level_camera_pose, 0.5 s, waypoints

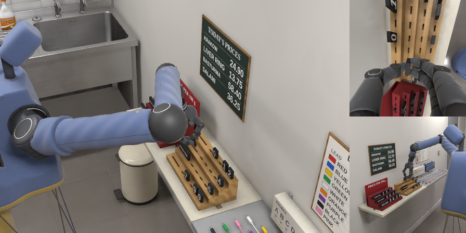R 85 1260 1626, 30 95 12, -87 33 -36, 7, tips 0 -14 175, 15 16 178, -15 16 178. Base. Camera 1449, 0 58 82, 100 -1 0
R521815656530595512413533464007t500500500i500500500m500500500 B500500500

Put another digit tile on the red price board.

R510812703509599504408510462000t500511495i500489496m500490496
